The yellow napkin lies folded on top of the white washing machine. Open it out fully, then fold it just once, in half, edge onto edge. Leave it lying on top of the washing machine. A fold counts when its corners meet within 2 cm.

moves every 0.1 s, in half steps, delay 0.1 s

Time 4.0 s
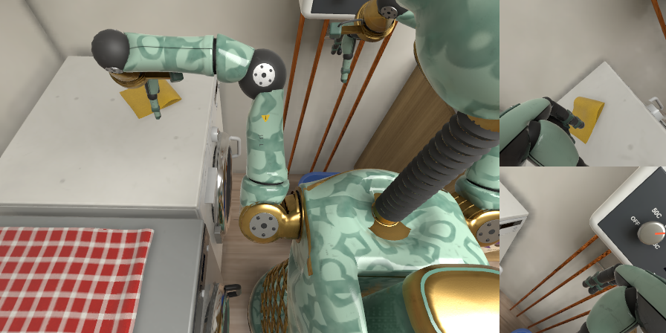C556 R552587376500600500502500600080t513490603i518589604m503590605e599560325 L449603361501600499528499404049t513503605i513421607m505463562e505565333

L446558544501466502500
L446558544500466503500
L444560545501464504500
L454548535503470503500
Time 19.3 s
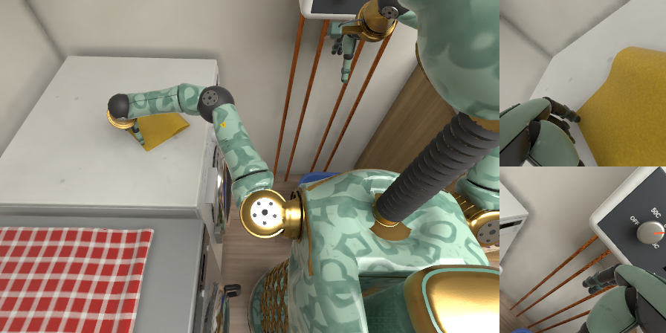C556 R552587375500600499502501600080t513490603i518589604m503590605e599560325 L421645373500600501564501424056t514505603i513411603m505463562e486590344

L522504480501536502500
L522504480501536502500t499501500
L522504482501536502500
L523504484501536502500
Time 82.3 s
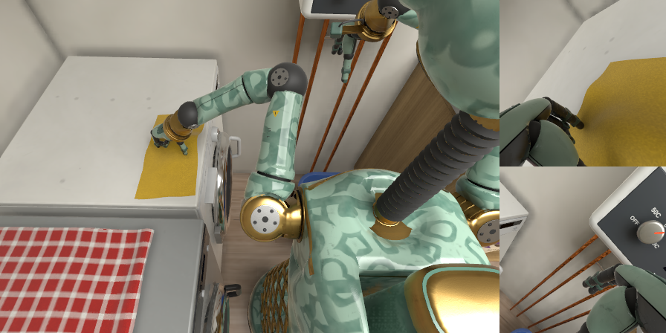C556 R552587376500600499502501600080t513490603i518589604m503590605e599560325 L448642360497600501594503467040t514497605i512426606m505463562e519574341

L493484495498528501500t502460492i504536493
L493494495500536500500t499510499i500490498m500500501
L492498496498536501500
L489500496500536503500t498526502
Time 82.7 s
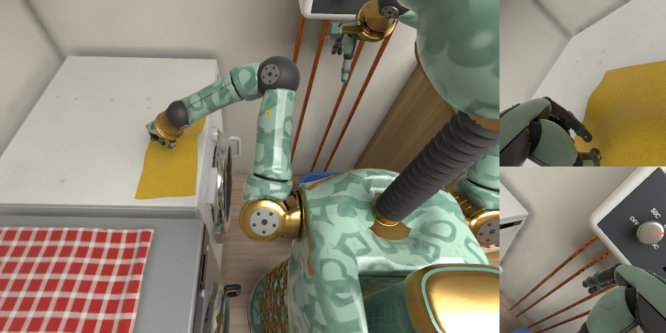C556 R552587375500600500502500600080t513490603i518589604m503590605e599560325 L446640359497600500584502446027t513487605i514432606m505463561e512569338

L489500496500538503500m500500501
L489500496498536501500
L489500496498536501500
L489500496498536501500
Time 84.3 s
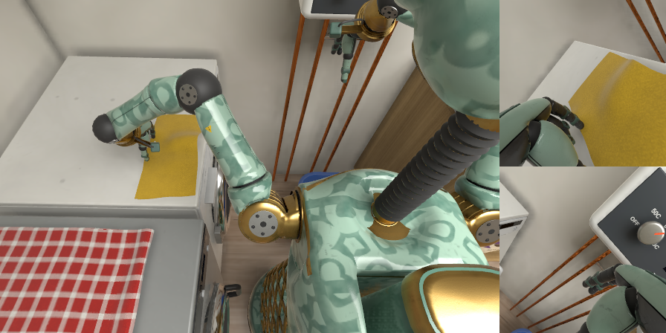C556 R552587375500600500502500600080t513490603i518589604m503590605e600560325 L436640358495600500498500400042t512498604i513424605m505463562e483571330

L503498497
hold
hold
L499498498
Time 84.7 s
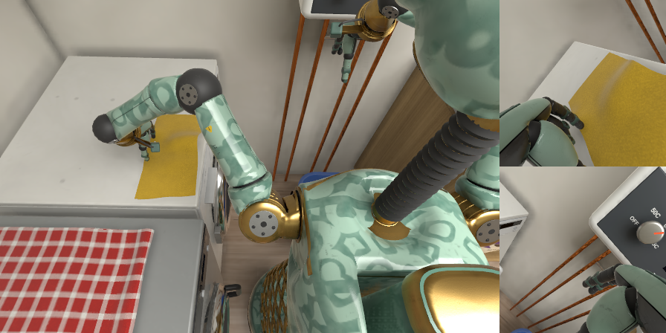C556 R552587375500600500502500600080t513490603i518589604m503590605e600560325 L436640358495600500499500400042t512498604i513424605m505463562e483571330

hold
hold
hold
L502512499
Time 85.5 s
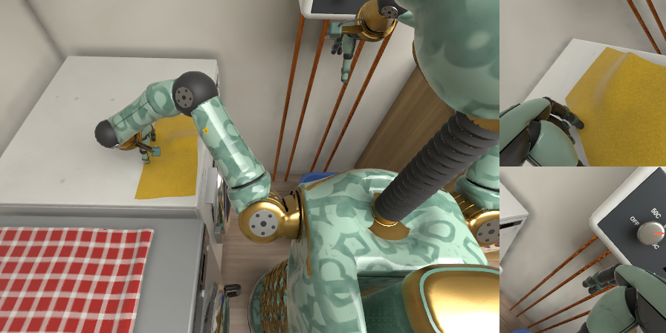C556 R552587375500600500502500600080t513490603i518589604m503590605e600560325 L436644359495600501499501400042t512498604i513424605m505463562e481572331

L503500497
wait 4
L503502497
L503504497
hold
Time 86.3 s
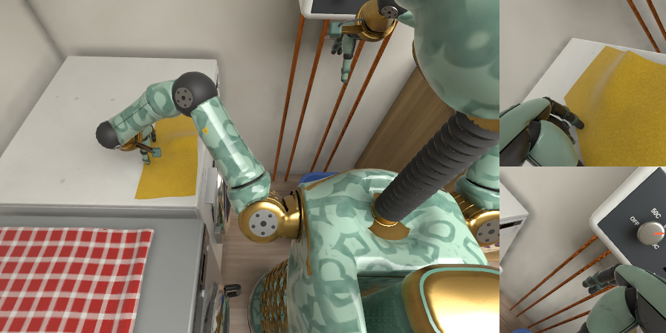C556 R552587375500600500502500600080t513490603i518589604m503590605e600560325 L436644359495600501499501400042t512498604i513424605m505463562e481573331

Lt501500500
hold
hold
Lt501495500i500507500
Lt501488500i500514500
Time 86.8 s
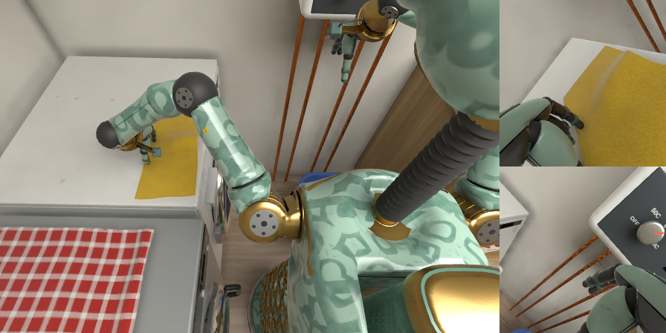C556 R552587375500600500502500600080t513490603i518589604m503590605e599560325 L436644359495600500499500400041t512498604i513425605m505463562e481573331

Lt501488500i500514500
Lt501489500i500513500
Lt500490500i500505500
Lt500490500i500504500
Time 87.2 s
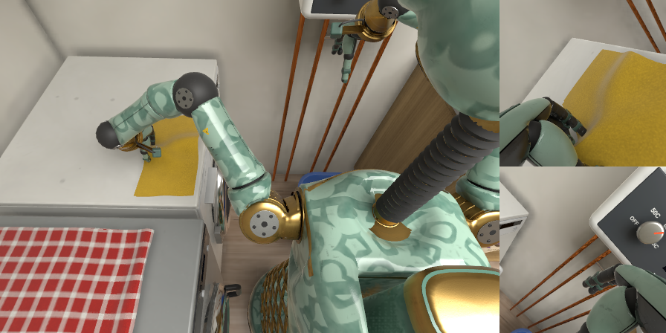C556 R552587375500600500502500600080t513490603i518589604m503590605e599560325 L436644358495600501499500400025t512489604i513439605m505463562e481573331

Lt500490500i500504500
Lt501494499i501508499
Lt502479495i503523493m500500498
Lt504466487i506534484m500500497
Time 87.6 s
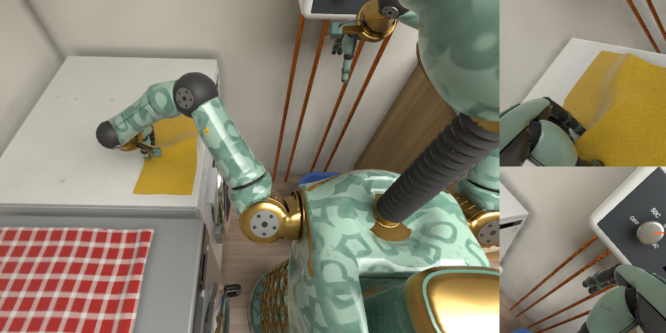C556 R552587375500600500502500600080t513490603i518589604m503590605e599560325 L436644358495600500499500400011t512479604i514449604m505463562e481573331

Lt505466485i506530483
L503500497500500500500t503479491i504518491m500500497
Lt502486495i502511496
Lt501492498i501506499m500500497
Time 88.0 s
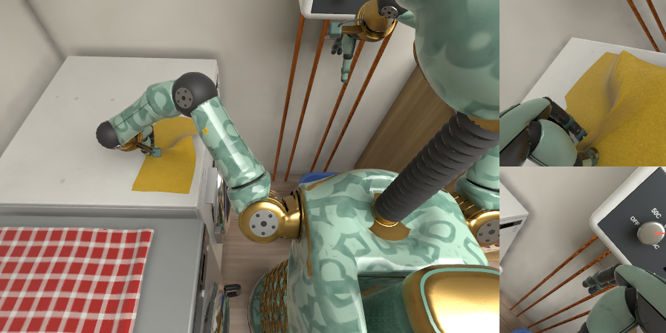C556 R552587375500600500502500600080t513490603i518589604m503590605e599560325 L436644359495600500499500400000t513471602i515458601m505463557e481573331

Lm500500497
Lt500495499i500503500
Lt500494499i500504500m500500498
Lt501492498i501506498m500499498
Lt501491498i501508498
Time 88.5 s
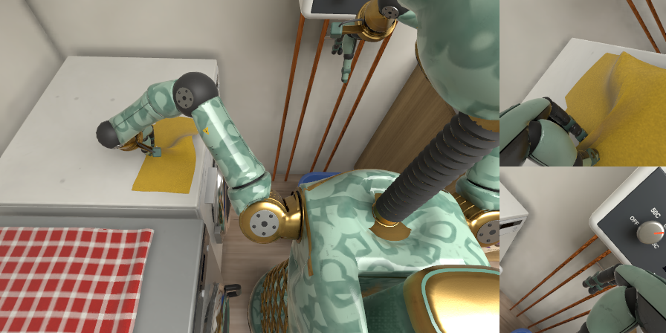C556 R552587375500600500502500600080t513490603i518589604m503590605e599560325 L436644359495600500499500400000t513470603i514458603m505463554e481573331

Li501508497
hold
L500504497t502490497i502509496
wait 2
L505492496t501490497
L507482497
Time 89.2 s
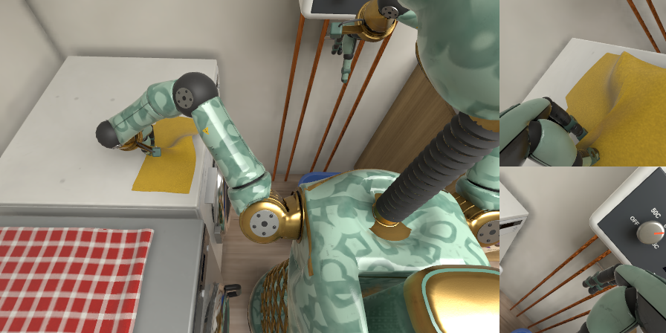C556 R552587375500600500502500600080t513490603i518589604m503590605e599560325 L436644359495600500499500400000t513470603i515458604m505462553e481572331

L509474498
L512468498i501510496
L515466496500500503500
L515466496499500506500
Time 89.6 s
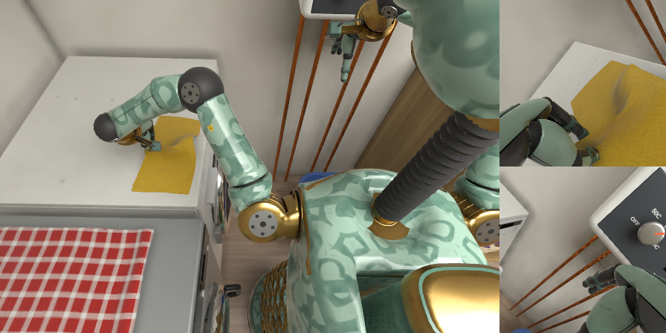C556 R552587375500600500502500600080t513490603i518589604m503590605e600560325 L438637358494600500499500400000t513470604i517458604m505462553e485569330

L516466497501500507500t501489497
L514468499501500507500
L509480498i499511495
hold
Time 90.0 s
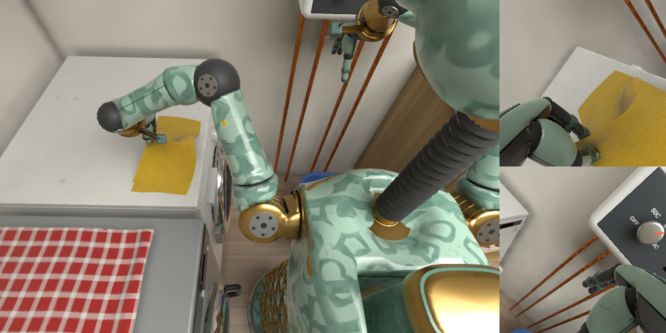C556 R552587375500600500502500600080t513490603i518589604m503590605e600560325 L440631358489599500499500400000t513470604i515457605m505462553e491566330

Lt501489496
L503500497
hold
hold
hold
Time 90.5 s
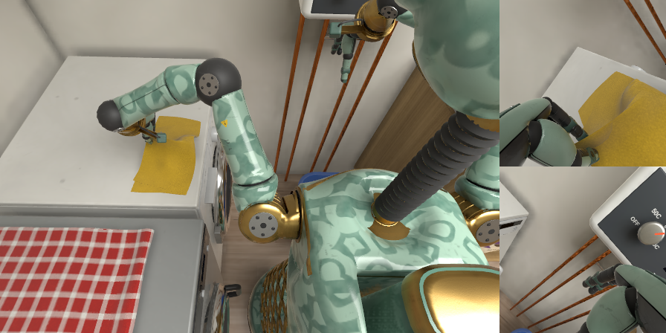C556 R552587375500600500502500600080t513490603i518589604m503590605e600560325 L440631358490599500499500400000t512470604i514457604m505462553e491566330

hold
Le489494486
Le482484468
Le480484465
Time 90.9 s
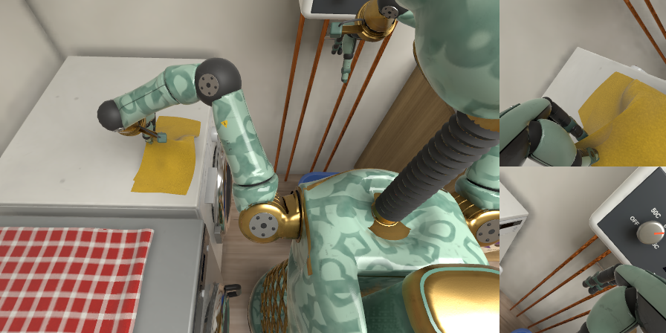C556 R552587376500600500502501600080t513490603i518589604m503590605e600560325 L440631359490599500499500400000t512470604i514457604m505462553e489564326

L506494498e489486473
L520478499500500497500e512488490
L534462501
L541458503500500497500
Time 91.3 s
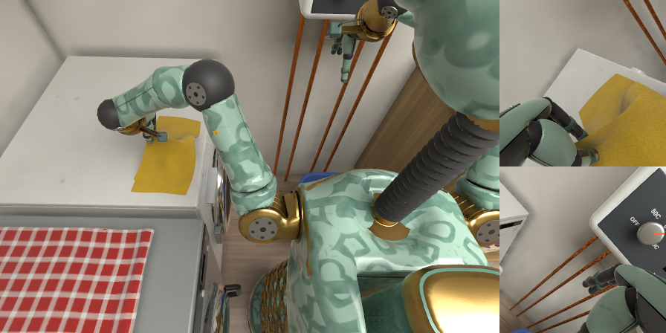C556 R552587375500600500502500600080t513490603i518589604m503590605e600560325 L442628358491600500499500400000t512470604i514457604m505462553e492560322

L542460502499500496500
L543464499499500496500
L546470499501500494500
L548474502501502492500
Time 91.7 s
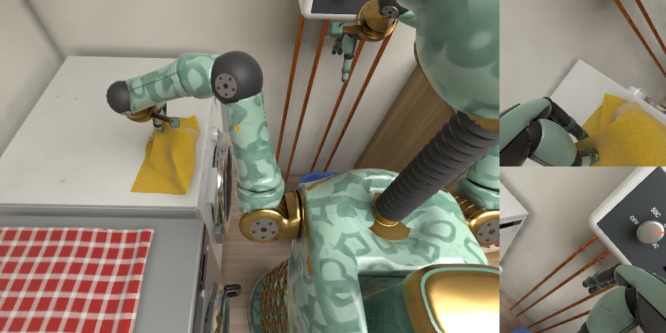C556 R552587375500600499502501600080t513490603i518589604m503590605e599560325 L452620359493600500499500400000t512470604i514457604m505462553e501557321

L550478501499502493500
L552484501499500493500
L555490502499500493500
L554498500501500494500
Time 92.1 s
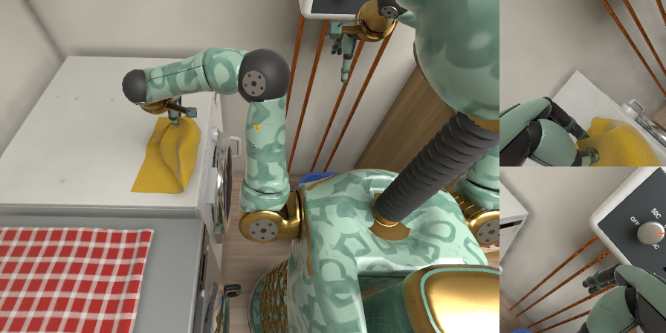C556 R552587375500600500502500600080t513490603i518589604m503590605e599560325 L463616360498600500499500400000t512470604i514457605m505462553e510556320

L552506501
L552512501
L552518501e536502494
L554520503e530500486
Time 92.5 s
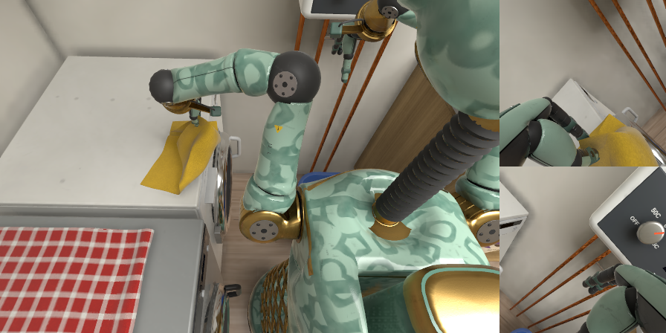C556 R552587375500600500502500600080t513490603i518589604m503590605e599560325 L474618361500600500499500400000t512470604i514457605m505462553e520556319

L547518501e523498484
L527510499
hold
hold
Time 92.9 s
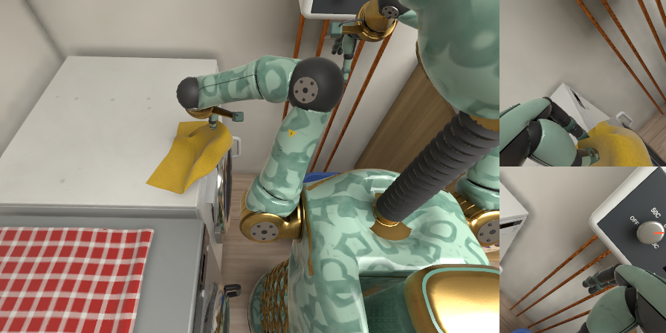C556 R552587375500600500502500600080t513490603i518589604m503590605e599560325 L482621361500600500499500400000t512470604i514457605m505462553e523556316

hold
hold
hold
hold
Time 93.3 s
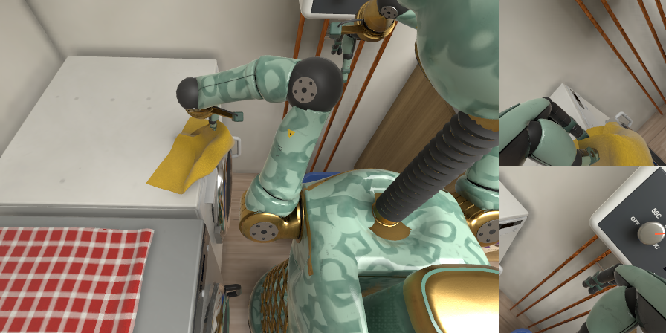C556 R552587375500600500502500600080t513490603i518589604m503590605e599560325 L481621361500600500499500400000t512470604i514457605m505462553e523556316

hold
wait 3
L524508501501500494500e503500497
L545516508501500489500e502498490
L553518511500500487500e503500495
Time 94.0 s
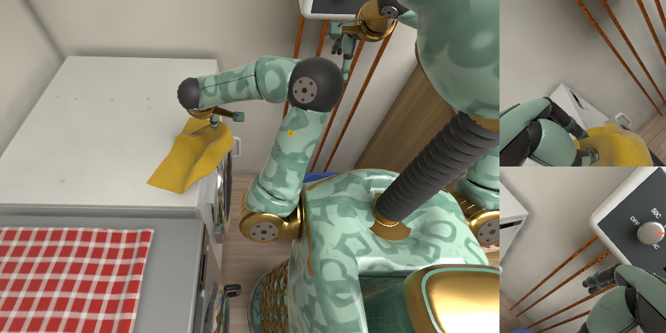C556 R552587375500600500502500600080t513490603i518589604m503590605e599560325 L485622362503600500499500400000t512470604i514457605m505462553e524556315

L553522511499500486500
L548526512500500484500
L544530510500500484500
L543534509500500484500
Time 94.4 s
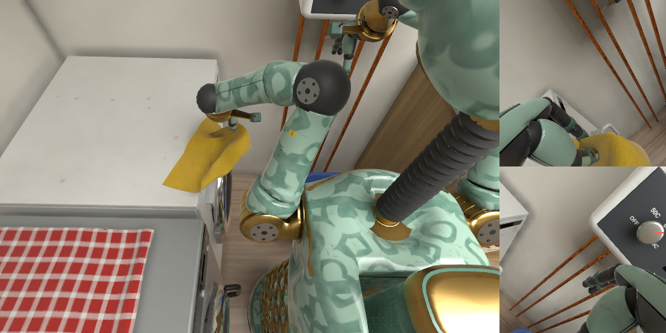C556 R552587375500600500502500600080t513490603i518589604m503590605e599560325 L496628365514599500499500400000t512470604i514457605m505462553e525557316

L540534509500500484500e474498513
L525520505e473494504
L510504500502500496500e487498503
hold
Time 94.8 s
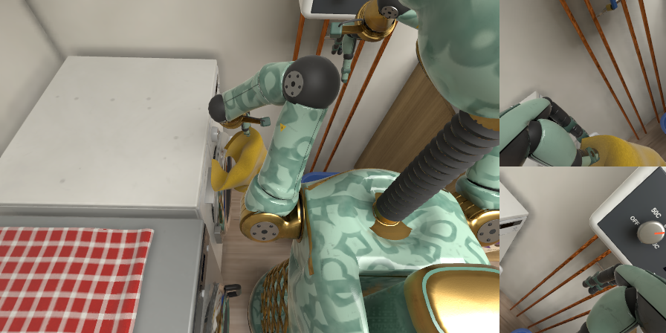C556 R552587376500600500502500600080t513490603i518589604m503590605e599560325 L502633367522598500499500400000t512470604i514457604m505462553e521556317

hold
hold
L500500497
hold
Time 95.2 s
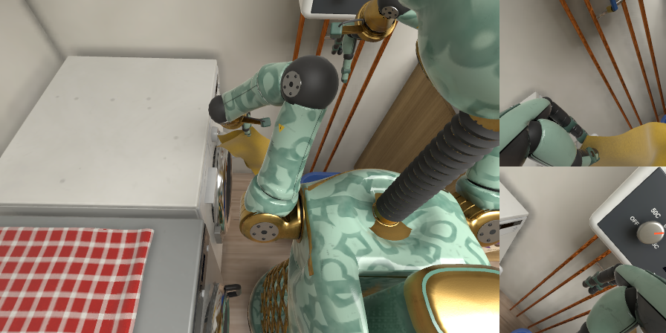C556 R552587375500600500502500600080t513490603i518589604m503590605e599560325 L503633367523597500499500400000t512470604i514457604m505462553e521556317

hold
hold
hold
hold
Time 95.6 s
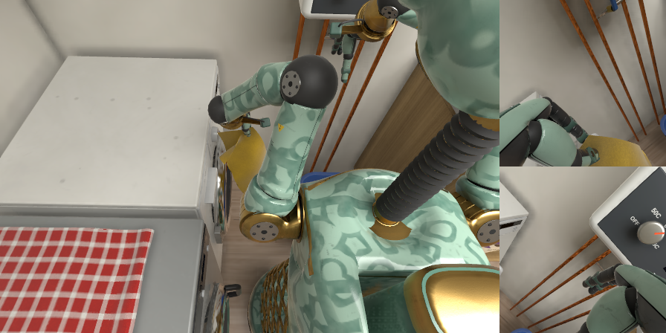C556 R552587375500600500502500600080t513490603i518589604m503590605e599560325 L502633367523597500499500400000t512470604i514457604m505462553e521556317

hold
hold
hold
hold
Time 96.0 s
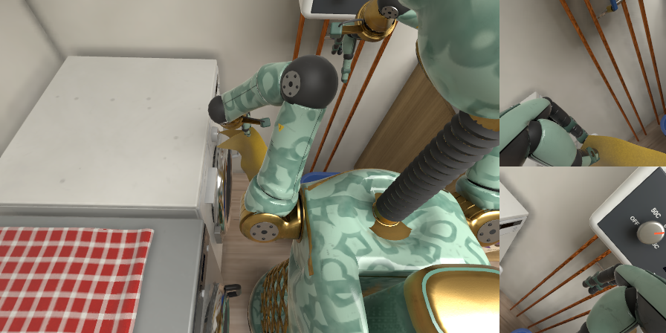C556 R552587375500600500502500600080t513490603i518589604m503590605e599560325 L502633367523597500499500400000t512470604i514457604m505462553e521556317

hold
hold
hold
hold
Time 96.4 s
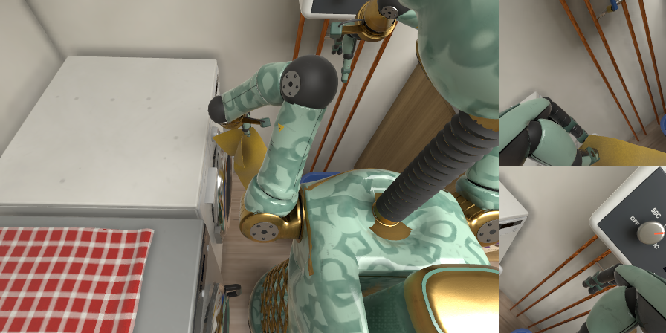C556 R552587375500600500502500600080t513490603i518589604m503590605e599560325 L502633367523597500499500400000t512470604i514457604m505462553e521556317

hold
hold
hold
hold
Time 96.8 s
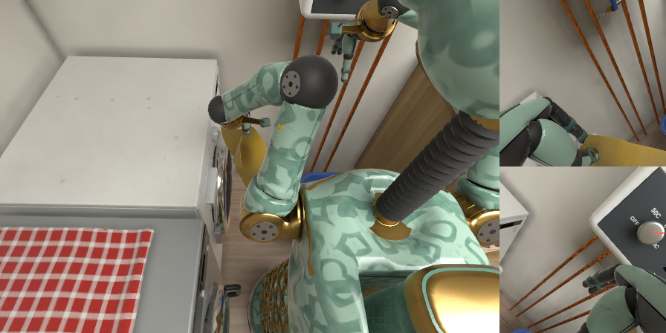C556 R552587375500600500502500600080t513490603i518589604m503590605e599560325 L502633367523597500499500400000t512470604i514457604m505462553e521556317

hold
hold
hold
hold
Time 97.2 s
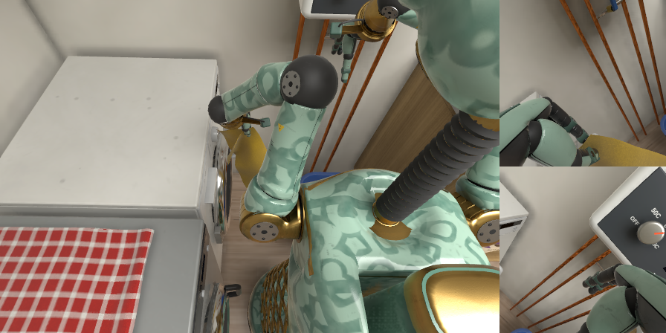C556 R552587375500600500502500600080t513490603i518589604m503590605e599560325 L502633367523597500499500400000t512470604i514457604m505462553e521556317

hold
hold
hold
hold
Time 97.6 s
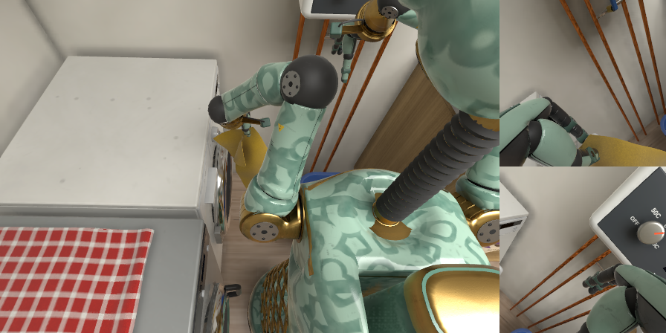C556 R552587375500600500502500600080t513490603i518589604m503590605e599560325 L502633367523597500499500400000t512470604i514457604m505462553e521556317

hold
hold
hold
hold
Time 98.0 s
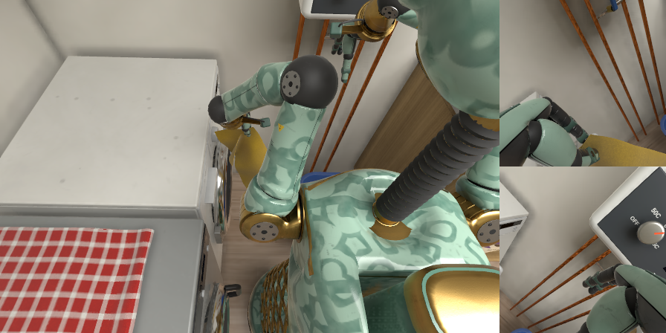C556 R552587375500600500502500600080t513490603i518589604m503590605e599560325 L502633367523597500499500400000t512470604i514457604m505462553e521556317

hold
hold
hold
hold
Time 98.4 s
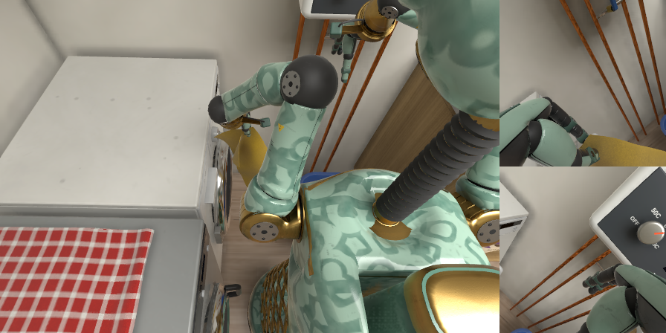C556 R552587375500600500502500600080t513490603i518589604m503590605e599560325 L502633367523597500499500400000t512470604i514457604m505462553e521556317

hold
hold
hold
hold
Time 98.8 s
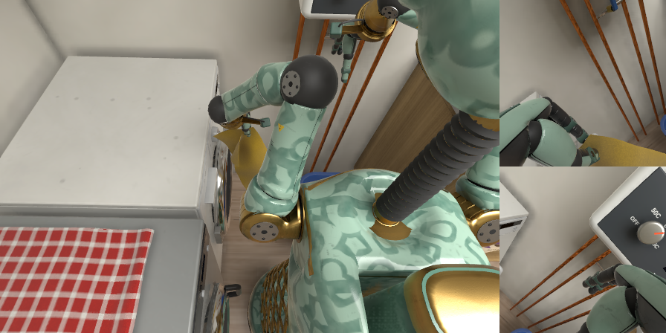C556 R552587375500600500502500600080t513490603i518589604m503590605e599560325 L502633367523597500499500400000t512470604i514457604m505462553e521556317

hold
hold
hold
hold
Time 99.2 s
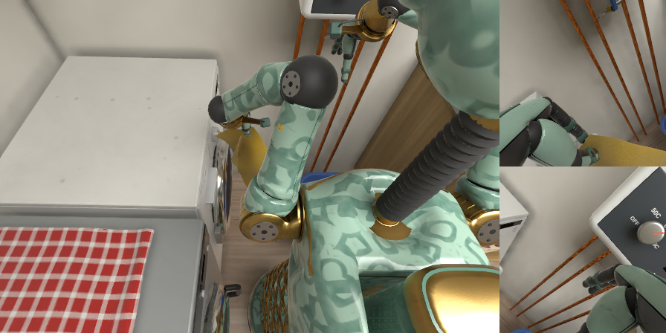C556 R552587375500600500502500600080t513490603i518589604m503590605e599560325 L502633367523597500499500400000t512470604i514457604m505462553e521556317

hold
hold
hold
hold
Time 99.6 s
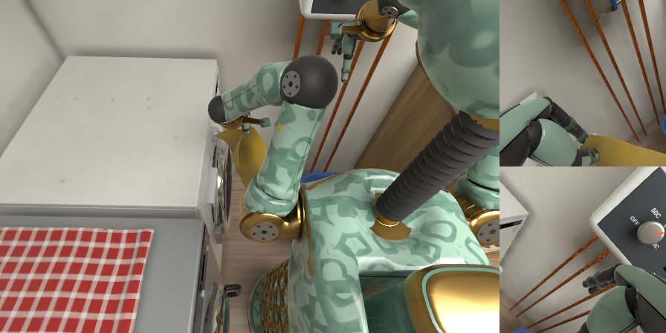C556 R552587375500600500502500600080t513490603i518589604m503590605e599560325 L502633367523597500499500400000t512470604i514457604m505462553e521556317

hold
hold
hold
hold
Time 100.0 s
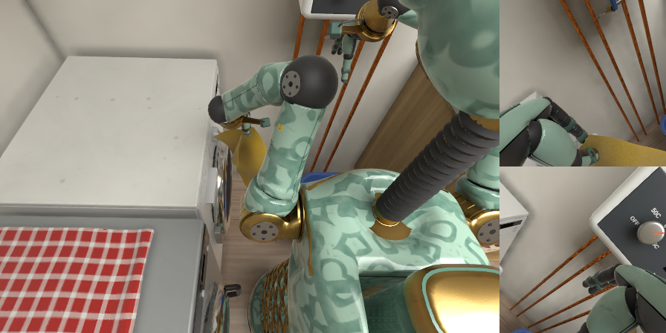C556 R552587375500600500502500600080t513490603i518589604m503590605e599560325 L502633367523597500499500400000t512470604i514457604m505462553e521556317

hold
hold
hold
hold
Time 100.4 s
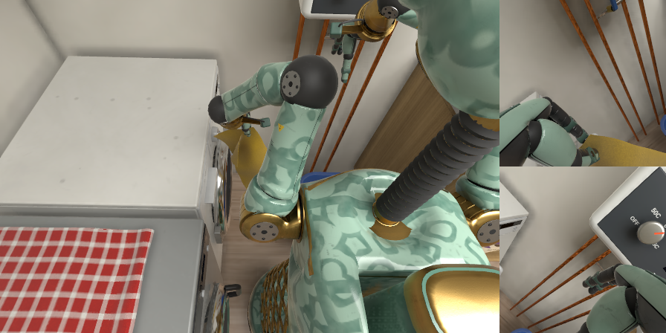C556 R552587375500600500502500600080t513490603i518589604m503590605e599560325 L502633367523597500499500400000t512470604i514457604m505462553e521556317

hold
hold
hold
hold
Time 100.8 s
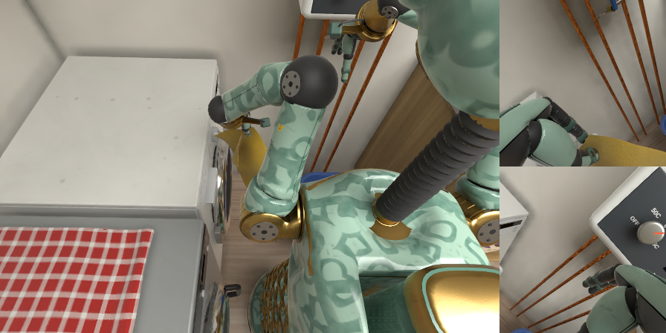C556 R552587375500600500502500600080t513490603i518589604m503590605e599560325 L502633367523597500499500400000t512470604i514457604m505462553e521556317

hold
hold
hold
hold
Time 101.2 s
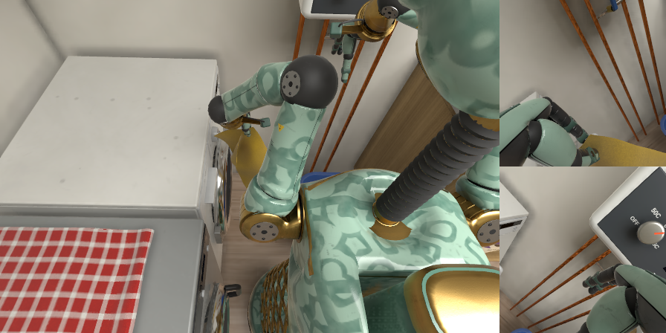C556 R552587375500600500502500600080t513490603i518589604m503590605e599560325 L502633367523597500499500400000t512470604i514457604m505462553e521556317

hold
hold
hold
hold
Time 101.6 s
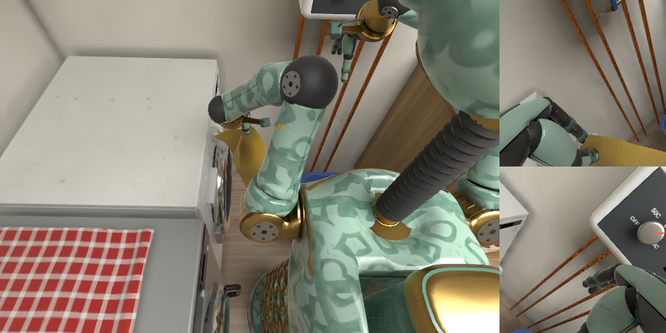C556 R552587375500600500502500600080t513490603i518589604m503590605e599560325 L502633367523597500499500400000t512470604i514457604m505462553e521556317

hold
hold
hold
hold
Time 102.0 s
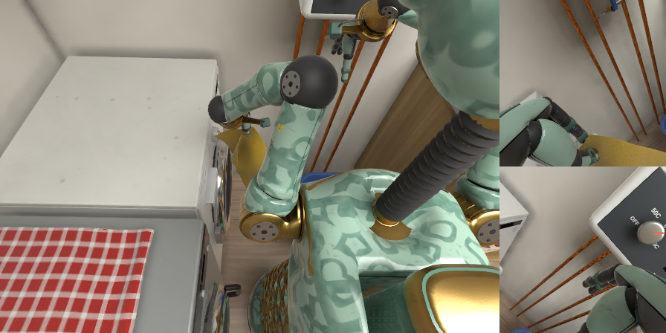C556 R552587375500600500502500600080t513490603i518589604m503590605e599560325 L502633367523597500499500400000t512470604i514457604m505462553e521556317

hold
hold
hold
hold
